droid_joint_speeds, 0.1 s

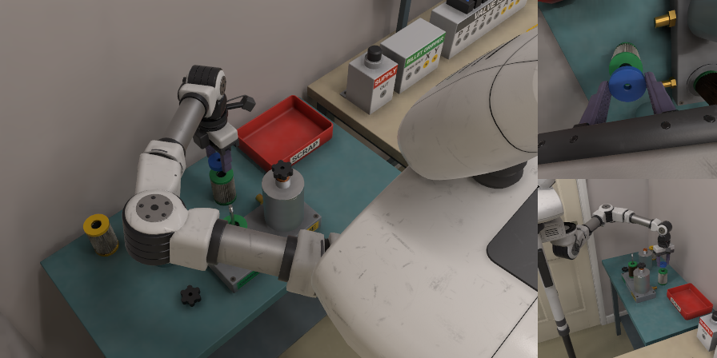R joints -41 99 95 100 82 83 -144, 751 -80 142, 0 0 -100, -100 8 0, 47. Torso joints 670. Base. Camera 63 400 1091, 46 -42 -78, -71 -70 -4

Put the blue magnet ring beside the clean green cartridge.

[0.03, -0.07, 0.09, -0.02, 0.08, -0.07, -0.01, 0.66, 0.000, 0.000, 0.000, 0.00]
